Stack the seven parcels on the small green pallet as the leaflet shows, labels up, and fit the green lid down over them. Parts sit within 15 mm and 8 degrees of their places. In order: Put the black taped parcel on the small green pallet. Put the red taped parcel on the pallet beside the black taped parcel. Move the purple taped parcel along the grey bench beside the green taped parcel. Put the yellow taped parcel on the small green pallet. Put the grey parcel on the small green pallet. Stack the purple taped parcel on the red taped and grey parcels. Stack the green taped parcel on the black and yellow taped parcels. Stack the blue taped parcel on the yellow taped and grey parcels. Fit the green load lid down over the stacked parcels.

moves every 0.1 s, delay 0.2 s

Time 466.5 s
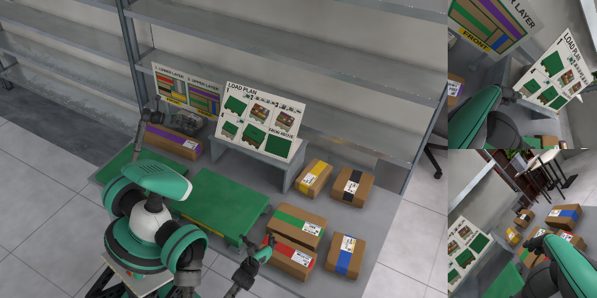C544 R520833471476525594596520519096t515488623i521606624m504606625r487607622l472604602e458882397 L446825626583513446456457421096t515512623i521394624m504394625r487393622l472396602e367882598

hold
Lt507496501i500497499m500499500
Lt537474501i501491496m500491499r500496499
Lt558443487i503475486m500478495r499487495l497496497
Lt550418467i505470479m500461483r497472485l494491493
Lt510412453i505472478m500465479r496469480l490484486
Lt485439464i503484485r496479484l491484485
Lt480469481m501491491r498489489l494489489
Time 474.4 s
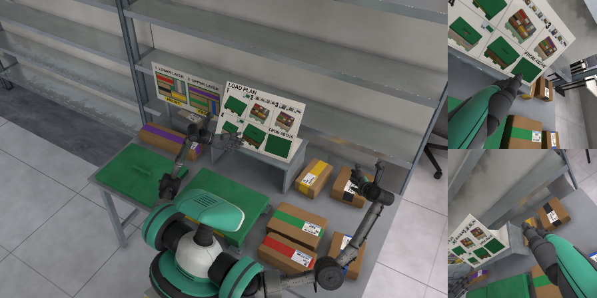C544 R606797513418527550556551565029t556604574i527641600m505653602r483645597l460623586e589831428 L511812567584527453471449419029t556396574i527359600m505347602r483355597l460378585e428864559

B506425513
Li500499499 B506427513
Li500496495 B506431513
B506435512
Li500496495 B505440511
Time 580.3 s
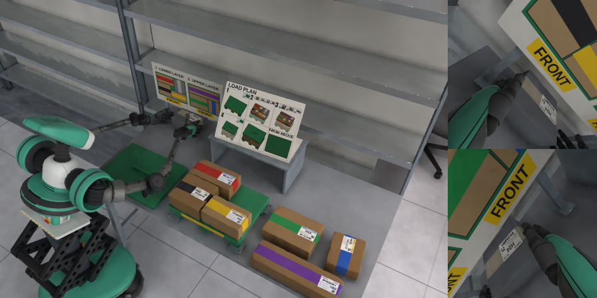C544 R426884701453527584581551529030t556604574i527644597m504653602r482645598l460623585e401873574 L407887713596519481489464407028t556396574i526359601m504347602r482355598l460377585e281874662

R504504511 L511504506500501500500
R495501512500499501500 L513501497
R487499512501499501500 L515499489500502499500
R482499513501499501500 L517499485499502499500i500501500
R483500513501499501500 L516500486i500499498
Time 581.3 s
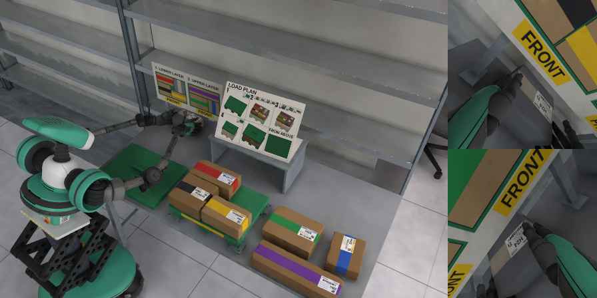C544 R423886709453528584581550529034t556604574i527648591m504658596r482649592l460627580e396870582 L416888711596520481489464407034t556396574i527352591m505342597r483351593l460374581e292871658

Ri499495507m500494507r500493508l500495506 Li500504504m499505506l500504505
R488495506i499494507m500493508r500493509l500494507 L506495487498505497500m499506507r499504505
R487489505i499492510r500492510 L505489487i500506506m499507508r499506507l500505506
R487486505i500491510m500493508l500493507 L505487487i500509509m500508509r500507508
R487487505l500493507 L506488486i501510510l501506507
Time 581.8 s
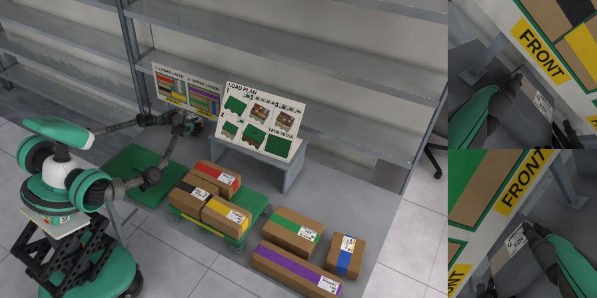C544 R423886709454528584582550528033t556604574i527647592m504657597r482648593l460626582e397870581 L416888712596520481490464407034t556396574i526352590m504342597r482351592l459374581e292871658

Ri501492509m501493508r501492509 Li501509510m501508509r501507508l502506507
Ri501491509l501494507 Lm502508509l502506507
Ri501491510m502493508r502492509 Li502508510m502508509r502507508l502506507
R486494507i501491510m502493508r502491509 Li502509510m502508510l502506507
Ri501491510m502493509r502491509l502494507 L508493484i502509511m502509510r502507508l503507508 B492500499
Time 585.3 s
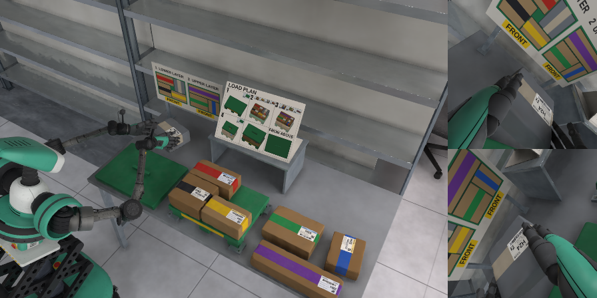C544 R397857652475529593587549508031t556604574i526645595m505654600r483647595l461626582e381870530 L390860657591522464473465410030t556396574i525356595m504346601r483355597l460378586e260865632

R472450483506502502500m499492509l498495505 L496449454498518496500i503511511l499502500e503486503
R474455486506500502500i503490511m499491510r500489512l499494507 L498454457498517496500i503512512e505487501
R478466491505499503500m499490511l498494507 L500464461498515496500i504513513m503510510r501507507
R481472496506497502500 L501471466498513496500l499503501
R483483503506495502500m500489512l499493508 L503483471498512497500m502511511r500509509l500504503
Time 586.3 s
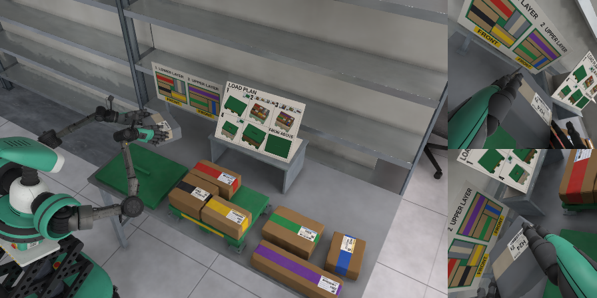C544 R391832637491528595587549493031t556604574i526645595m504654601r482646596l460624583e384861529 L384834642584522450459465416032t556396574i527354593m505344599r483353595l460376582e259855635

Ri504487512m500489511 Li503518517m502514514r499512512 B499493488
Li503518517r499512512l500504505 B498483472
Rr501488511 Li503518517m501514514r499512512l500504505 B497473456
R492496507507493502500l500492508 Li503519517m501514514l500504505 B497464443
Lm501514514r499512512l500503504 B495459433
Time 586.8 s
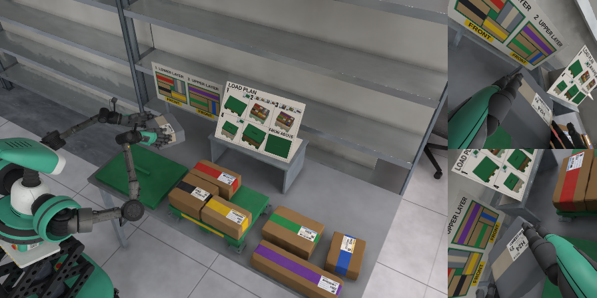C544 R403832623498529596586549487030t556604574i526643597m504653602r482645598l460623585e389861516 L396834630580522445453466418031t556396574i527355595m505345601r483354596l460377584e271855631

Rm500490509 Li503519517l500504505 B494456427
Lm501514514 B494456426
Rr502489511 Li503519517 B495457429
Rl500491509 Li503519517m501514513 B495462437
Rm500490510 B496469449
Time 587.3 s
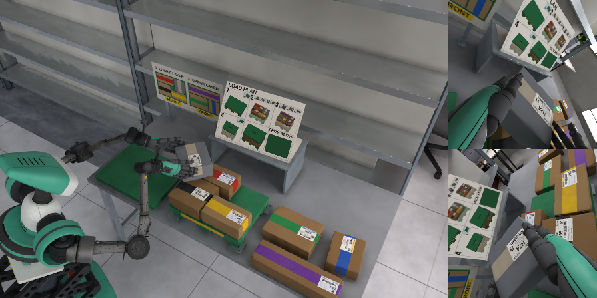C544 R441832567522529593580549466029t556604574i526643597m504653602r482645597l460623584e401861467 L436834575565523427435466432030t556396574i527356596m505346602r483355597l460377585e314855608

Ri504488512 Li503519517 B498478464
B499488480
hold
R492497521m500490510
Rl501490510
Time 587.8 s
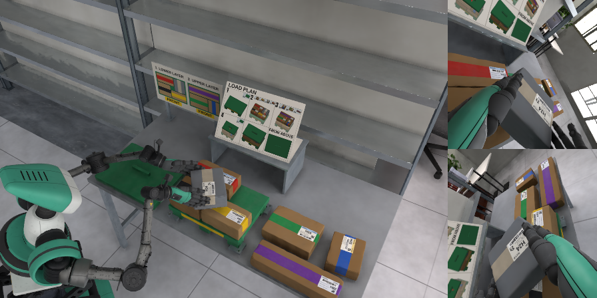C544 R453832539532529590576549457030t556604574i527644597m504653602r482645597l460623584e401861444 L449834547556523420428466440030t556396574i527356597m505347602r483356598l460378586e331855594

Ri505488511m500491510
Lr498510510
Lm501513512
Ri504488511m500492508 Li503519516l500503503
hold
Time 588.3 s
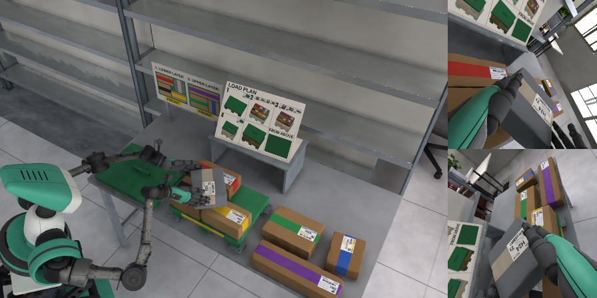C544 R453832539532529590576549457030t556604574i527643597m505653603r483645598l460623585e402861444 L449834548556522420428466440030t556396574i527356597m504347602r482355598l460378586e331855594

hold
R495505508504496499500 L496505495498505499500l501502502
R492511517507493499500 L494511491497509498500
R491515520508492499500m500493507r501491509 L494516488496511498500
R492512519508492498500i500497503m501493506 L494514483r499508507l500498498
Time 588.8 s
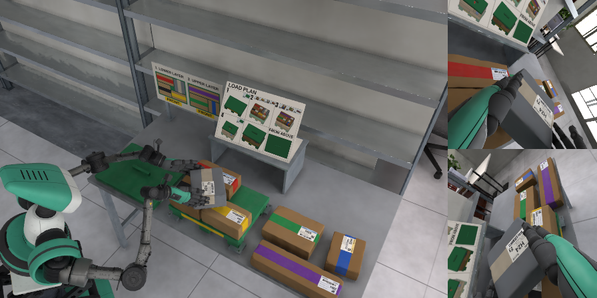C544 R452834540532529590576549457025t556604574i530637603m503651605r481642601l459620588e401862444 L448836551557523421428467439026t556396574i528360601m505351606r482359602l461380588e330857595

R493504514i497507494m503492508r503490510 L495508481i502514511m500509508r499508507l499499499
R494498513i496509492m503491509r504490510l503491509
Ri497508492m504491509l504491509 Li501513511m500509508r498507506l499499499
Ri497506494r505490510 Li500513511m500509508r498507506
Rm505490510r506489510l505490510
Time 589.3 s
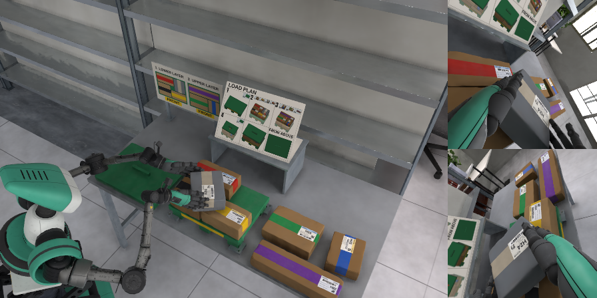C544 R451839542530527591577550459029t556604574i529640601m502655600r480646596l458623584e400866443 L447840551555522419426467441028t556396574i529359599m505348604r483356599l460377585e328860596

R495496513i497503496m505489511r506489511 L497501482496508498500i500512511m499509509r498508508
R494499513504494496500i497501498m506489511r506489511l505490510 L496504483495507497500i500512511
R493502515503493494500i496502497r506489511l505490510 L495507484494507496500i499512511
R494503515503494494500r506489511l505490510 L496509485493507496500m500509510
R494505514504494495500m506489512r506489511l505490510 L496509484494507496500i499512511
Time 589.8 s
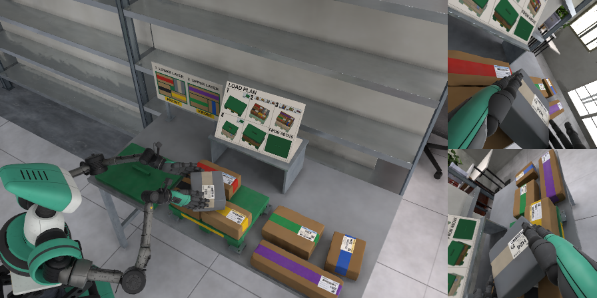C544 R450840542530528591578547459030t556604574i528643597m503654600r481645597l459623585e400866443 L447842551555519419425469442029t556396574i528357598m504347602r482355597l460376584e327862596

R495506513504494496500i495502498r506489511 L497510483l501501502
R495505513m505488512l505490510 L497507482496507498500m500509509
Rm503489511 Lm501510510l501501501
Ri502498502l502491509 Ll501502502
Rm501489510
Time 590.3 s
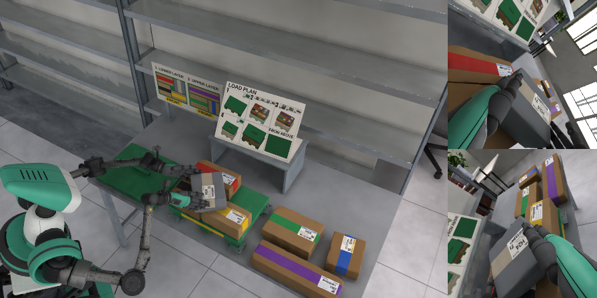C544 R450844543531529591580543459031t556604574i524646594m507653602r485644598l463622586e399868442 L447846552556515419424470442030t556396574i527356596m504346601r482355597l460376585e325866596

Ri503498502m500489510r502490510l501491509
R496498512r501490510l500491509 L498499482496507500500i499513512r499508509l500501500
R497499508504496499500m499490510 L499499488497505500500l499501500
R498499504502498500500i502498502m499490510r500490510l500491508 L499499494499502500500m500510509l499501499
R498499501i501499502m499491509l500491508 L499499498499501500500
R498498497504496500500i500500501m498493507r500492507l499494505 L498499500499502500500i498511510m500507506r500507507l500499497
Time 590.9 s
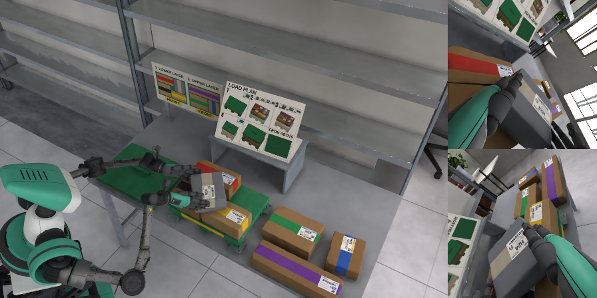C544 R451844542532530590580542457028t556604574i527643596m507650605r484642601l462620589e399868442 L447846553558516420425471440027t556396574i527359599m504349605r482358601l460379588e325866596

R498498491505493500500i499500500r500493506l500494505e496504480 L498499503499502499500m501504504e498498503
R498497486506491500500m498495505l500495504 L498498506m501502502r501504503
R498492488506493500500m498496503r500497503l500498502 L499494505499501500500i499504503r501501501
R498487492504496500500m499499501r499500500l499506495 L499488503i500501501m500494495r501498498
R499477496m500502498r499507494l499507493 L499477501i501496497m499493494r500494494
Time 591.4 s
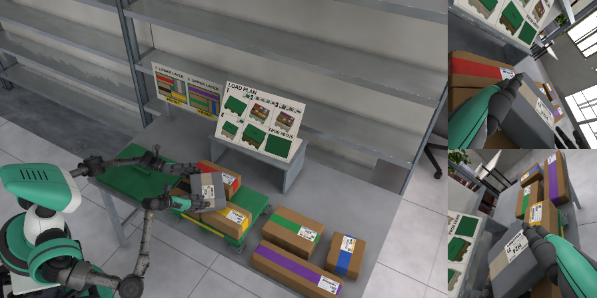C544 R450843538524526594583545466025t556604574i527643597m504644612r484634608l461613595e398869435 L447846556558516420426471440020t556396574i525367607m505355610r482364607l461380589e324865598

R499469498m500508492r499509490l499507494 L499470501i501494495m499494494r500492492
R499464500500499501500m500508492r499507493l499505495 L498464501i501493493
R496465502500498501500m500507493r500504495l500503497e508480511 L496465501500499500500i501493493m500499498r500497496
R488473508500496500500r500502498e505484509 L487472504500495502500r500498497
R478484515500492500500l501500500 L475482508499492504500i500497497
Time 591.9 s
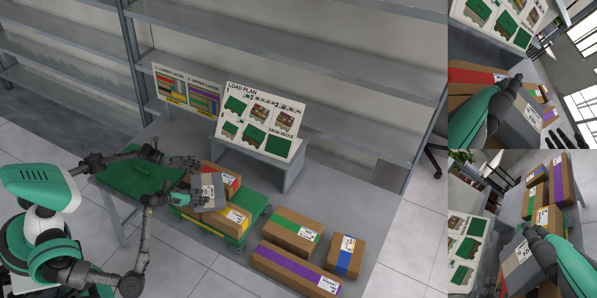C544 R449828537522525594583546469029t556604574i527643597m504652604r482644599l460622586e401862439 L446831557558516420426470440028t556396574i527359600m504347603r483355598l461380589e327859597

R468492522500488501500l500499500 L462488513499488505500r500498497
R462497526500486501500 L455493515498486506500e472496523
R460499528500486501500l500499500 L454495515498485507500
R464499525500487500500l499503496 L458497514498486507500
R472499519500489500500 L467497511498489505500r499497497
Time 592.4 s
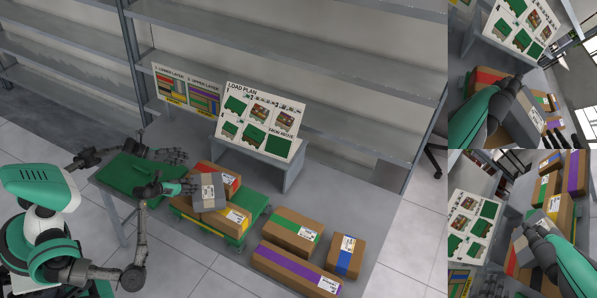C544 R433824547503525597587547485030t556604574i527643597m504653602r483645597l461619590e401861445 L428826562572520433443462427030t556396574i527356597m504347602r483357601l461380588e316856606

R480499513500492500500 L477498508499493504500
R490500507500495501500 L488499504r499497497
L495499501500499501500r500498497
hold
hold
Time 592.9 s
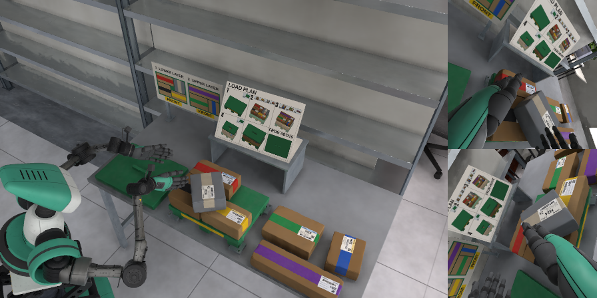C544 R423824553491525596588548496030t556604574i527643597m504653602r483645597l461620589e401862448 L418825566578523442454458422030t556396574i527356597m504347602r482355598l461380588e310854609

Lr500499498
Lr500499498
R499498500 Lr500498497
R499494499 L499495499r500498497
R498488499500500499500e495494504 L498488499e503499493
R498481499e490489506 L498480499500500499500e502495488
R496474499e487482507 L498474498e500488486
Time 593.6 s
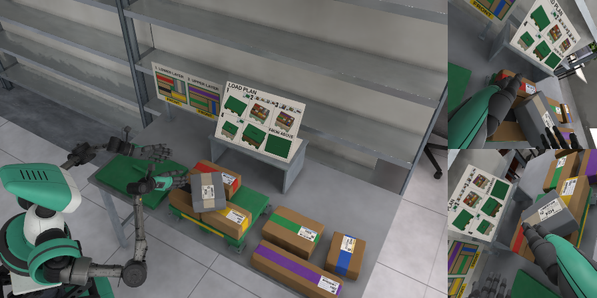C544 R423822553491525596588547496030t556604574i527643597m504653602r483645597l461620588e401861449 L418823566578523442454458422030t556396574i527356597m504347602r483358601l461379588e311854608

R497473499e487480507 L497473498e500485486
R499472500e488478508 L499471499501500500500e501482486
R501473500500501500500e488478506 L500473500e500481487
R500477500e488479504 L500476500e498481488
R500478499e488479502 L500478500e496481489
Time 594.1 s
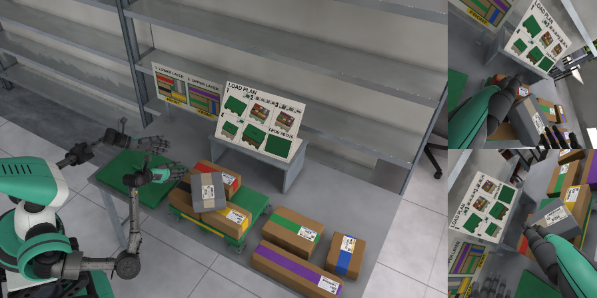C544 R422808552491525596588547496030t556604574i527643597m504653602r483645597l461621588e395850453 L417808565578522442453459422030t556396574i527356597m504347602r483358601l461379588e312846601

R499478500e489478501 L500477499e496480489
R500478500e489477502 L500478500e497480490
R500479500e490479502 L500480500e496481490
R500480500e490479502 L500480500e497481490
R500479500e490479502 L500479500l500498497e497481490
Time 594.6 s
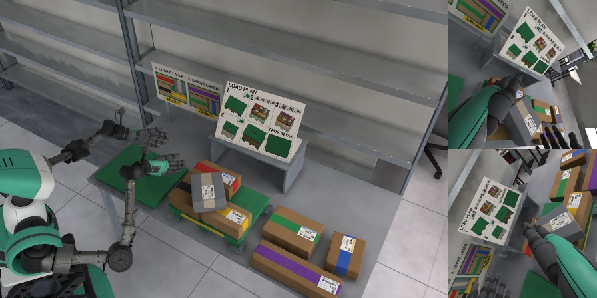C544 R422796552492525597588547496030t556604574i527643597m504653602r483645597l460621588e389838454 L417797565578522442453459422030t556396574i527356597m504347602r483358601l461379588e310836596

R500479500e490479503 L500478500e498481490
R500480500e490479503 L501480500e498481490
R500481500e490479503 L501481500e498482489
R501480500e490478504 L501479500l499498497e499481489
R501480501e490479505 L500480500499500501500e499482488
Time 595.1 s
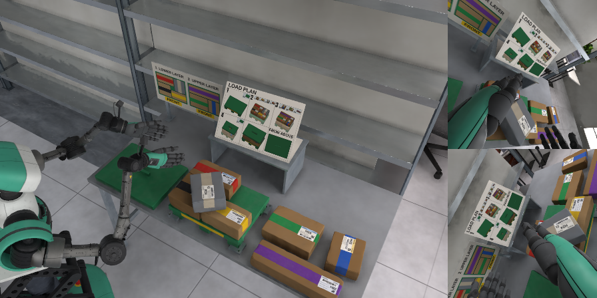C544 R422786552492525597588547496030t556604574i527643597m504653602r483645597l460621588e384828455 L417787566578522442453459421030t556396574i527356597m504347602r483358601l461379588e309826591

R501481501e490480506 L500481500e500483488
R501485501499500501500l500499501e489483506 L501485500e499486487
R500490500l500502497e489488506 L501490500e499491487
R501496500e491496507 L501495501e501498488
L501500500e503503492
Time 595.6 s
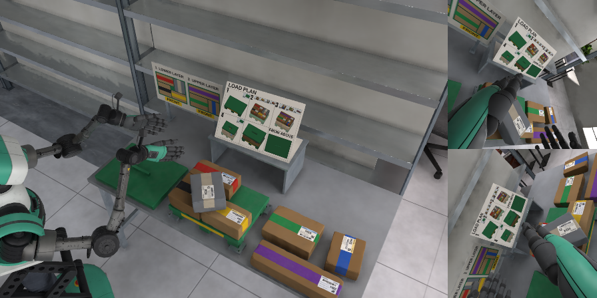C544 R423777553491525596588547495030t556604574i527643597m504653602r483645597l461620589e379818458 L417778566578522442454458422030t556396574i527356597m504347602r483358601l460379588e309818585

R501501501 L501501500
hold
hold
hold
B500499500
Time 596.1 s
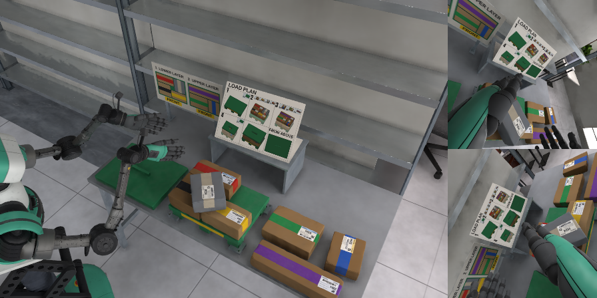C544 R424778553492526596588547495030t556604574i527643597m504653602r483645597l461621588e377819459 L418779566578522442454458422030t556396574i527356597m504347602r483358601l460379588e310819583

B501496501
B504491504
B507485507
B509479509
R502500498 B511473511
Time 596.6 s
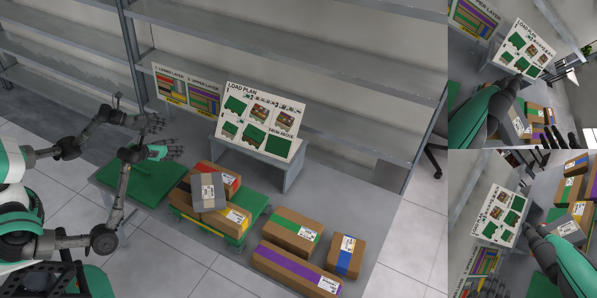C544 R425777552491526596588547496030t556604574i527643597m504653602r483645597l461621588e380819458 L419778565579522443454458421030t556396574i527356597m504347602r483358601l460379588e311819581

B513467514
B516461516
B518456518
B521452521
B522448523
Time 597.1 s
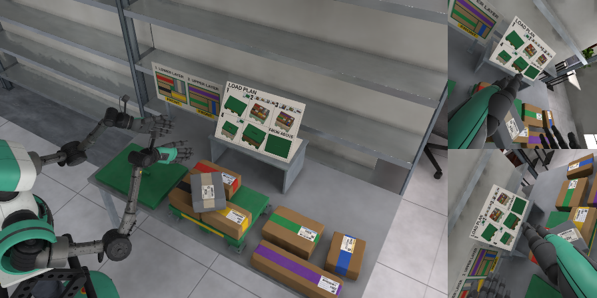C544 R436777547486526596588547500030t556604574i527643597m504653602r483645597l461621588e396819451 L429778560582522447458458419030t556396574i527356597m504347602r483358601l460379588e321819570

Rl500499501 B524443524
Rl499502497 B526439525
B528436527
L502500499 B528434528
B529431529
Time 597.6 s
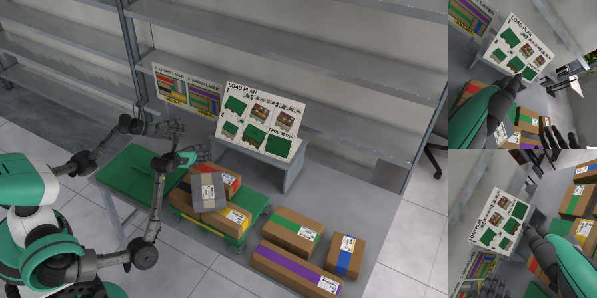C544 R454777541478525594588547508030t556604574i527643597m504653602r483645597l461620589e423819442 L447778553586522454466458416030t556396574i527356597m504347602r483358601l460379588e338819554

B530429530
B531428531
B531428531
B532427531
B532427531
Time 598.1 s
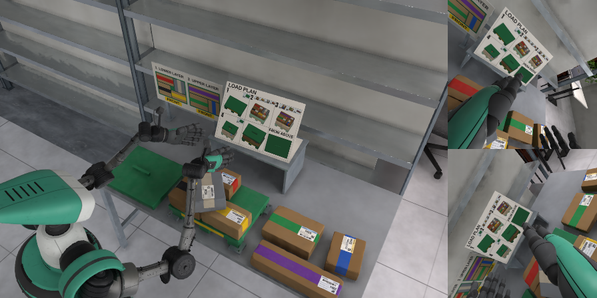C544 R478777535468525591586547517030t556604574i527643597m504653602r483645597l460621588e457819433 L470778547590522463475458413030t556396574i527356597m504347602r483358601l460379588e361819536

B531428530
B530430529
B529432529
B529434529
Ll500498497 B527437527
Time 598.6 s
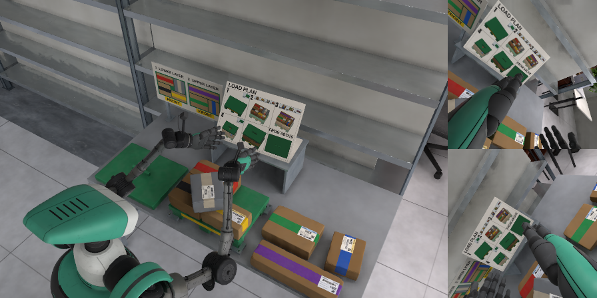C544 R503778532458525587584547526030t556604574i527643597m504653602r483645597l460621588e493819429 L493778543594522473484458411030t556396574i527356597m504347602r483358601l460379587e386819521

B526440525
B524443524
B522447522
Rl500499501 B520452520
Rl500502497 B518457518
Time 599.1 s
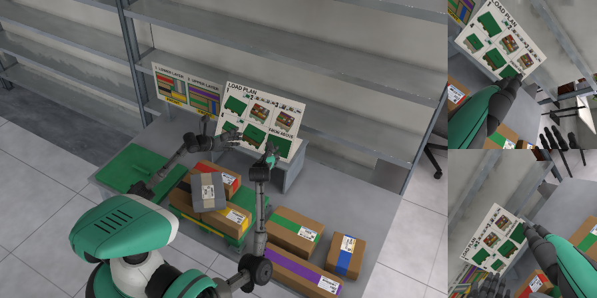C544 R523778532451525583581547534030t556604574i527643597m504653602r483645597l460621588e522819428 L513778541596522481492458410030t556396574i527356597m504347602r483358601l461379588e408819510

B516462516
B513468514
B511473511
B509479509
B506485506
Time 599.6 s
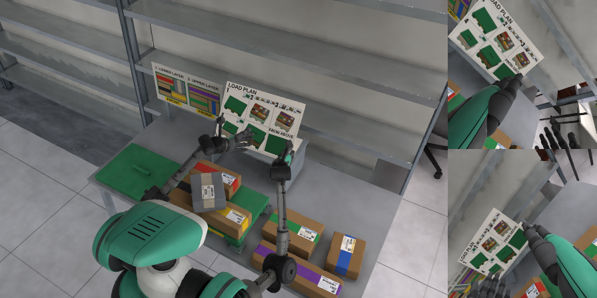C544 R536778533446525580579547538030t556604574i527643597m504653602r483645597l461621588e540819428 L525779542597523487497458409030t556396574i527356597m504347602r483358601l461379588e421819504

B503492504
hold
hold
hold
hold
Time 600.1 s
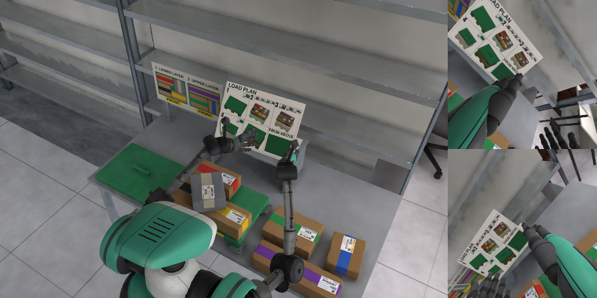C544 R538778533445525580579547539030t556604574i527643597m504653602r483645597l461621588e544819429 L527778542597522488498458409030t556396574i527356597m504347602r483358601l461379588e424819503

hold
hold
hold
hold
R493506501500498500500e503502496 L492505499499498501500
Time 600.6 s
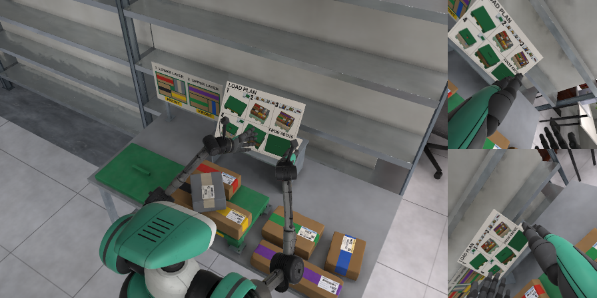C544 R538778533445525580579547539030t556604574i527643597m504653602r483645597l461621588e544819429 L527778542597522488498458409030t556396574i527356597m504347602r483358601l461379587e424819503

R485514502500495500500e506504492 L484512498498495501500
R475523504499491500500e502510492 L473520497497491502500
R467527505499489500500e496514494 L464525496496488502500
R459532506499487501500l500499501e498513493 L457530496494487503500
R456534506500486501500l499502497e497513493 L453532497493486503500
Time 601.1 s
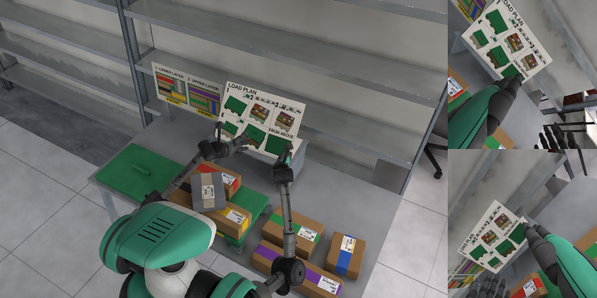C544 R529786534437526573574548547030t556604574i527643597m504653602r483645597l461621588e545822426 L517786541597524498509455411030t556396574i527356597m504347602r483358601l461378587e417825502

R456537506499485501500e493515496 L451533498493485503500
R457536507499485500500e494511498 L451533498493485503500l499498497
R457536508499485500500e496507498 L451534498493485502500
R458535508499485500500e495505500 L450533499493485502500
R458534507499486500500e496501502 L450533500493485501500
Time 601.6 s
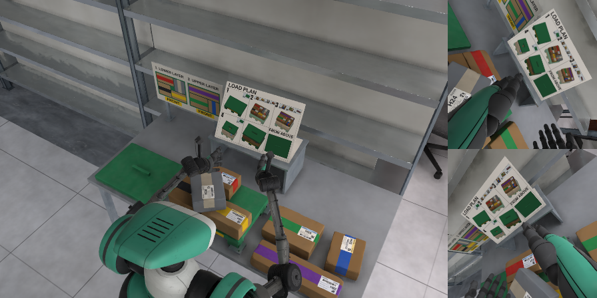C544 R505804536421527555560549563030t556604574i527643597m504653602r483645597l460621588e543828424 L493802539594529519533445423030t556396574i527356597m504347602r483357601l460379587e399836495

R460534507499486500500e499497503 L451532501493486501500
R465531507499488500500e500495505 L455530501494487501500
R470528507499489500500e494499507 L460527500494488501500
R477521505500492500500e492502507 L469522500496491501500
R484515503500494500500 L479515501497494500500
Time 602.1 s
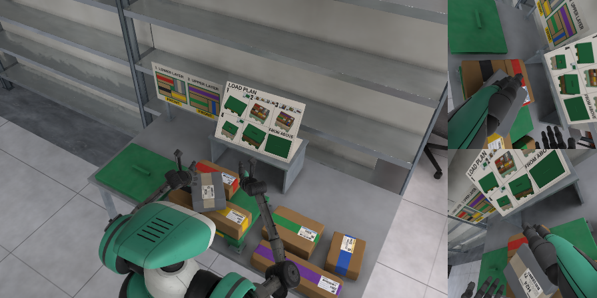C544 R485820538410527534544550575030t556604574i527643597m504653602r483645597l460621588e540827426 L469818539587533537550438439030t556396574i527356597m504347602r483357601l460379587e380842483

R492508501 L489508501
L497503500
L500500500500499501500
R501500500
hold
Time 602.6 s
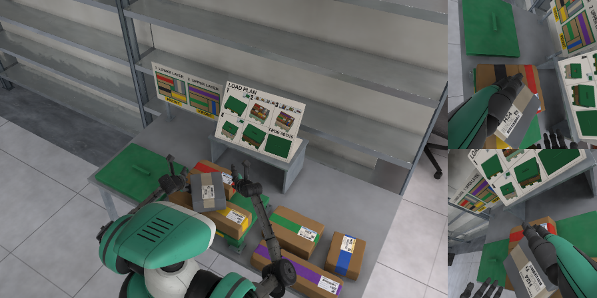C544 R481824539408527529539550577030t556604574i527643597m504653602r483645597l460621588e538828427 L463822540585534541553436444030t556396574i527356597m504347602r483357601l460379587e376843479

Rl500499501
Rl500502497
hold
L501500499
hold
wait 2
